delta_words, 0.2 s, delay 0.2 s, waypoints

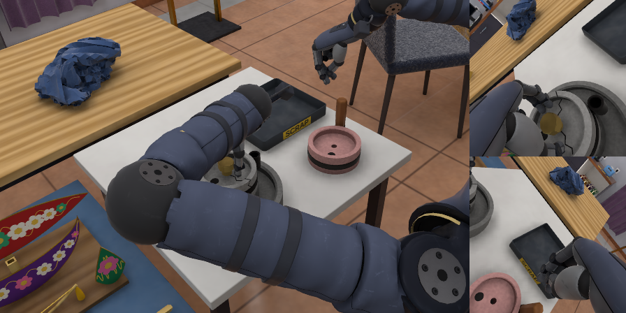R 165 584 942, 0 100 0, -88 0 47, 0, tips 15 57 119, 23 48 124, 5 39 119, -10 43 56, -22 42 51. L -68 650 750, 0 100 -1, 65 -1 -76, 53, tips 15 -13 124, 24 -81 125, 7 -81 126, -10 -40 63, -21 -39 58. Camera 785, -5 65 76, 100 8 0

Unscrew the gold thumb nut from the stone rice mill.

R right 0 open 1t507529478i495482490m499490493r500500500l500500500 L left 1 up 1 away 1 tipaway 1 cw 39 open 1t500500500i500500500m500500500r500500503l500500502
